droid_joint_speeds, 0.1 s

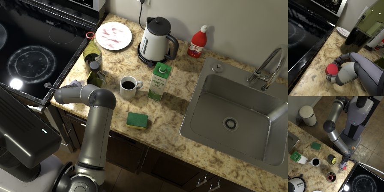R joints 108 -9 46 93 -125 -49 148, 491 166 925, 8 34 -94, 97 -24 0, 28, tips 13 18 104, 20 59 105, 5 59 105, -8 34 52. Torso joints 845. Camera -13 -303 2091, 47 10 -88, 38 -92 9

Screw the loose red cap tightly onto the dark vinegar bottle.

[0.06, 0.01, 0.03, 0.03, 0.06, 0.00, -0.04, 0.83, 0.000, 0.000, 0.000, 0.000, 0.000, 0.000, 0.000, 0.000, 0.000, 0.000, 0.000, 0.000, 0.000]
